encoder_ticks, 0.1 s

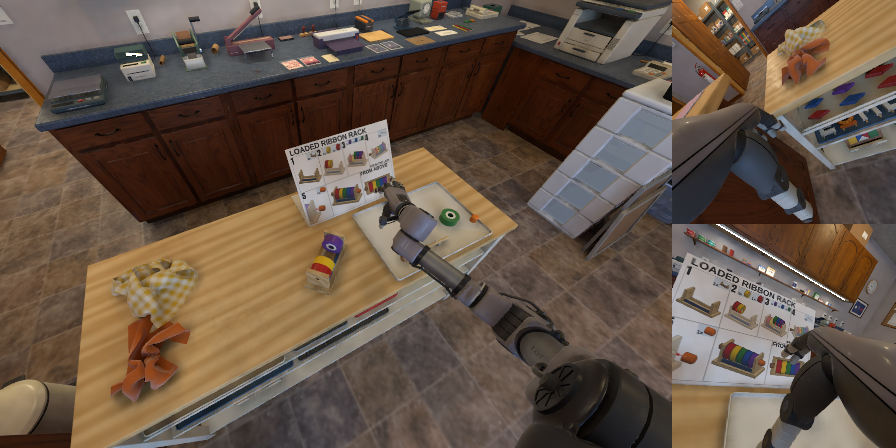R joints -2 39 95 -6 -42 69, 546 -549 145, 49 -6 -87, 66 -62 42, 96, tips 12 -24 117, 25 100 125, 5 100 126, -20 145 97, -44 122 86. L joints -35 50 127 19 -50 37, 352 400 64, 0 0 -100, -100 0 0, 96, tips 15 12 123, 26 -105 124, 5 -106 125, -16 -106 122, -40 -102 103. Torso joints 439. Base. Head -42 52. Camera 216 -50 786, 46 -41 -79, -67 -74 0
2027,2491,3134,1985,1573,2833,96,12,-24,117,25,100,125,5,100,126,-20,145,97,-44,122,86,1655,2622,3488,2260,1478,2466,96,15,12,123,26,-105,124,5,-106,125,-16,-106,122,-40,-102,103,439,0,0,2048,1570,2640

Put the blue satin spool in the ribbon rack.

2026,2514,3093,1995,1592,2946,96,11,-23,118,25,99,125,5,100,126,-20,146,96,-44,122,85,1656,2621,3488,2260,1477,2466,96,15,12,123,26,-105,124,5,-106,125,-16,-106,122,-40,-102,103,439,0,0,2048,1570,2640
